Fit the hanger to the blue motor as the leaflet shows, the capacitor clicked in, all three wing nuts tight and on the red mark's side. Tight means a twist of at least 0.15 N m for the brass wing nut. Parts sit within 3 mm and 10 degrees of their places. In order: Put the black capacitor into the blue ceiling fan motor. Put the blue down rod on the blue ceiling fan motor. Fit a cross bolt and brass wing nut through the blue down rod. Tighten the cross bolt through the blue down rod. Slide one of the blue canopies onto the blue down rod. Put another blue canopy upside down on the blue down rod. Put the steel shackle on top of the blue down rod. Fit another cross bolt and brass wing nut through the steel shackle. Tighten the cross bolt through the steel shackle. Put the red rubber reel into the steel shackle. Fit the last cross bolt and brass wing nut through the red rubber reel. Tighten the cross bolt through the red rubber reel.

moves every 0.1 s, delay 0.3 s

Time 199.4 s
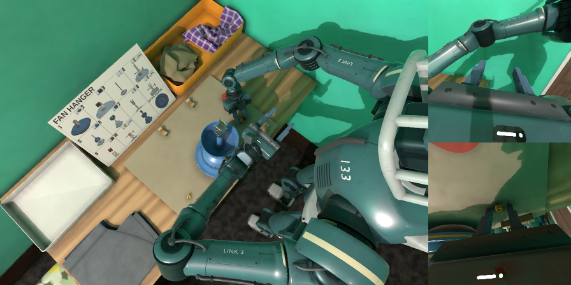C573 R529761357528585454586500551032e573669376 L552680326570491571571500430060e477648233

hold
hold
hold
hold
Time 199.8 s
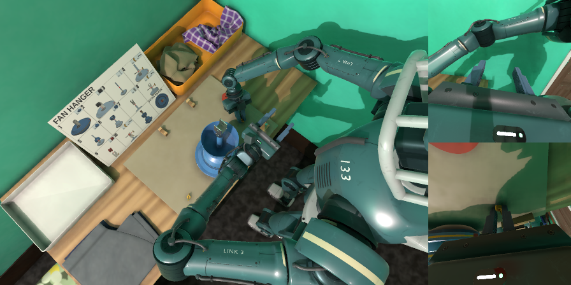C573 R529761357527585454586500551012e573669376 L552680326570491571571500430060e477648233

R501497500 L499500502499498501500
R501492500 L498501504497496502500
R500489500 L497502506493492503500
R500489500 L497503507491489504500
R500492500 L497504506492490505500
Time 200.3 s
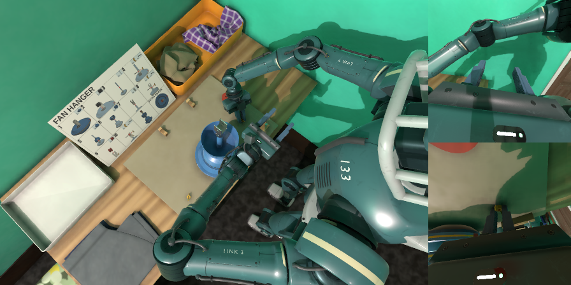C573 R530761357527585454586500551011e574669376 L552680327569492571572500430060e477648232

R500496500 L498504504494493504500
L499504504495494503500
R499499500 L501504503495495502500
L500506502494494503500
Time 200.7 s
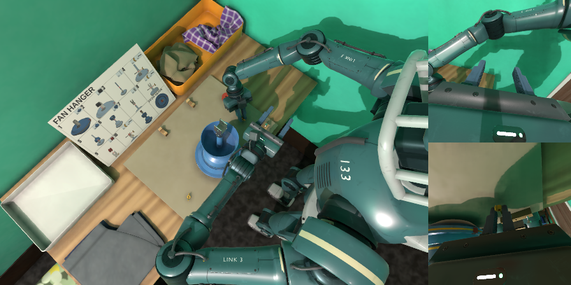C573 R530757357527585454586500551011e575666379 L551681329561502579579497439060e478655226

L496510504491490505500
L493514506489486506497
L492515507488484507507
L493515507488485507506
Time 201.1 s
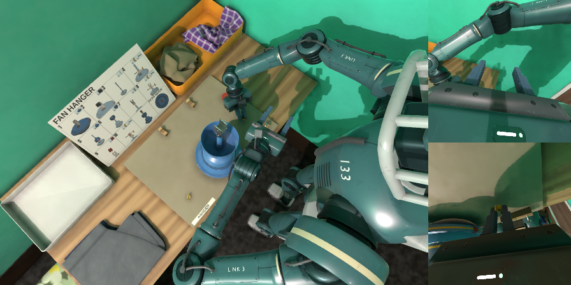C573 R529756357527585454586500551011e575665379 L551682331554511583584496446060e487676218

L494515506488485507500
L495516505488486506504
L495516504488486506500
L495517504488486507504
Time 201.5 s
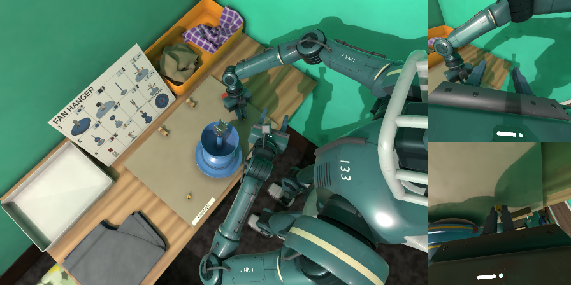C573 R529756357527585454586500551011e575665379 L548689333533531589594498466057e502694219

L495518503487486507500
L495519503487486506496
L495521503487487505500
L495523503486487505494
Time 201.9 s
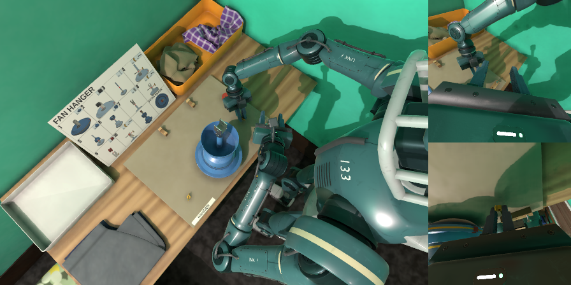C573 R529756357527585454586500551011e575665379 L546696335512548587599502485048e510701227

L496525502485487504500
L496527502485487503494
L496529502485488502500
L496531502485489500493
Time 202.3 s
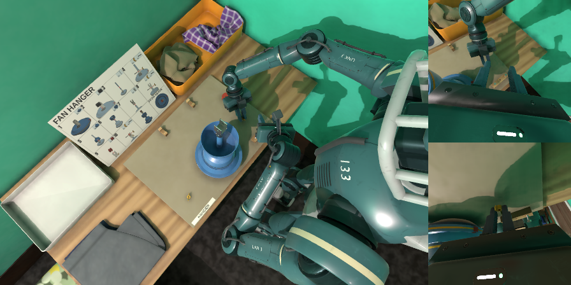C573 R529756357527585454586500551011e575665379 L544704337492564576600509504038e517705237

L497533502484490498500
L498534501484491496500
L499534500483492494500
L500532499483493493500
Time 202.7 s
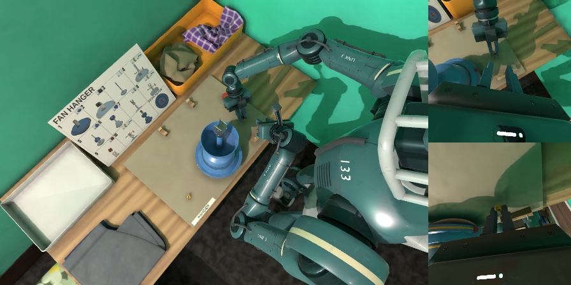C573 R529756357527585454586500551011e575665379 L542715338479577560598514517027e524706246

L501529499484494491500
L501527498485494490500
L502525497485495490500
L502521498486496490500
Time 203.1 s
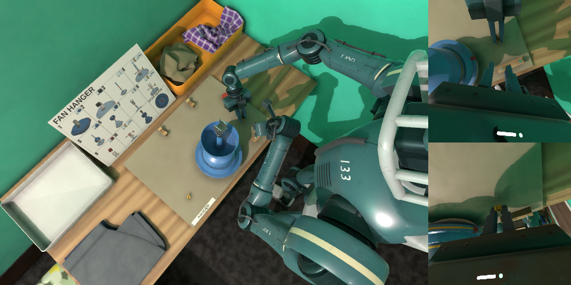C573 R529756357527585454586500551011e575665379 L542729338478590537596513526025e529707253

L502516498487497491500
L501512498490498492500
L501508499494498495500
L500505500497499497500
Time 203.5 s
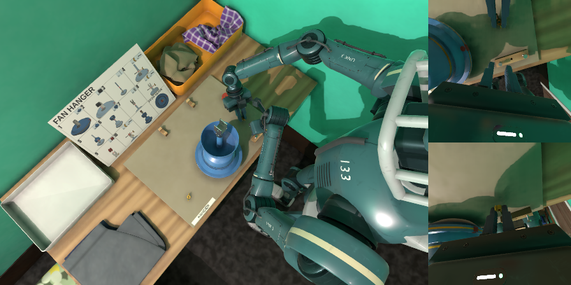C573 R529756357527585454586500551011e575665379 L542741337489598514595506531025e534706259

hold
L500501500499500499500
hold
hold
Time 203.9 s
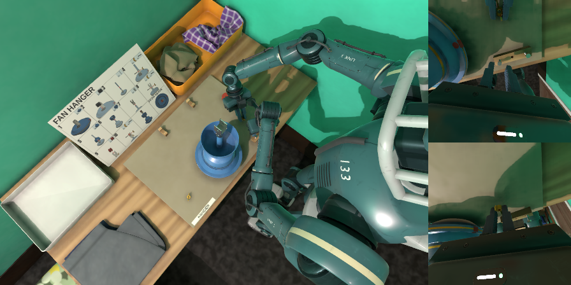C573 R529756357527585454586500551011e575665379 L543746336499600501594500534025e535704263

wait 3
L500503499
L501506498
L501512497e498502496
L501515497
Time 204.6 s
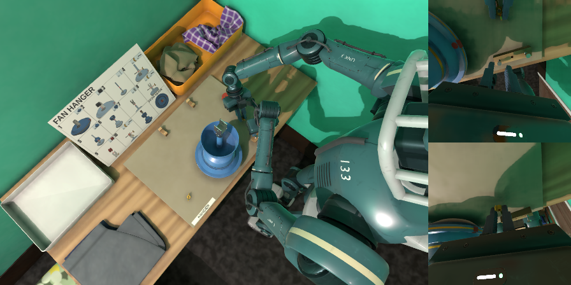C573 R529756357527585454586500551011e575665379 L543746336500600500594500534025e535704263

L500515498
L500512499
L500507500
L500503500
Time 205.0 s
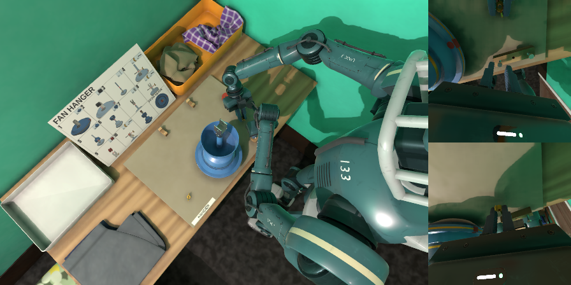C573 R529756357527585454586500551011e575665379 L543749336500600500594500534025e534705262

hold
hold
L500500501500500500476
hold
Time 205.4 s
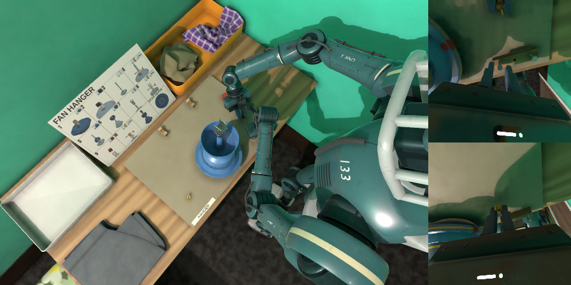C573 R529756357527585454586500551011e575665379 L544754335500600500594500534025e535705261

L500500500
hold
hold
hold
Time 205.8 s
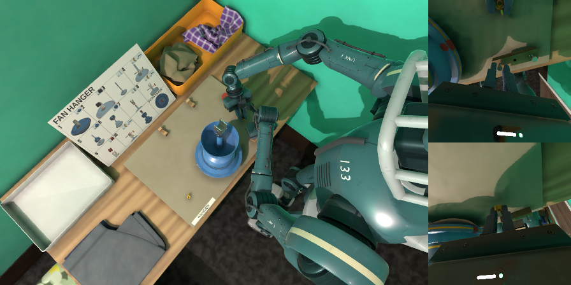C573 R529756357527585454586500551011e575665379 L544754335500600500594500534015e535705262

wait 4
R497496501498499501500 L500497500
R493492503495497503500e496497498 L501492499
R487484504491495506500 L501486499501500500500
R483478505488494508500 L502480498
R482472505486494510500 L505475494504499496500
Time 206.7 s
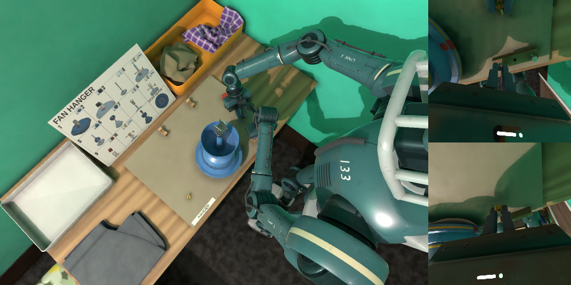C573 R529756357527584454586500551011e575665379 L544754335500600500594500534009e535705261

R482469504485493511500 L509472490507497493500
R483465503485493512500 L512471483510496490500
R486465500486493512500 L512469479512495489500
R488464499486494513500 L508467475513495487500
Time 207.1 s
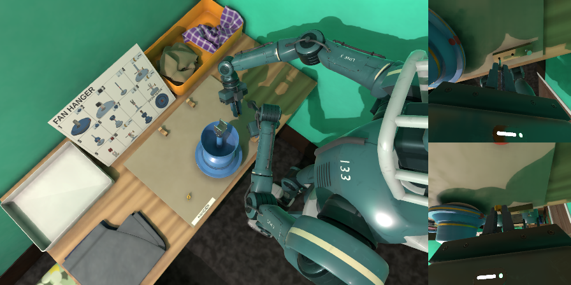C573 R523747359522579442581518556011e573665378 L545745334502600503594497534009e534706260

R490463497486495513500 L504467474513494487500
R491462495486495514500e506490510 L499467472512494486500e502508463
R493462493487495514500 L494467471512495486500e488502461
R494462492487495515500 L489467471512495486500e476496457
